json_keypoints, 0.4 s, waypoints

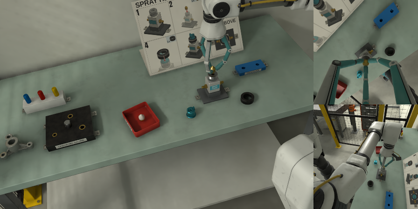R 587 -106 983, 0 0 -100, -99 -12 0, 16, tips 0 -14 199, 13 8 198, -12 7 199. Base. Camera -157 396 1769, 64 -23 -73, -45 -88 -12
{"arm": {"points": [587.1, -106.6, 1102.6, 604.6, -104.3, 982.6, 568.8, -108.6, 982.7], "thumb": [0.0, -14.2, 198.7], "index": [12.7, 7.7, 198.4], "middle": [-12.3, 7.4, 198.8]}, "base": [0.0, 0.0, 0.000]}

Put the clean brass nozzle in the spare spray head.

{"arm": {"points": [586.9, -106.8, 1092.9, 597.2, -105.3, 972.8, 575.9, -107.9, 972.9], "thumb": [0.0, -6.5, 196.6], "index": [2.4, 1.7, 194.5], "middle": [-1.1, -1.2, 193.9]}}
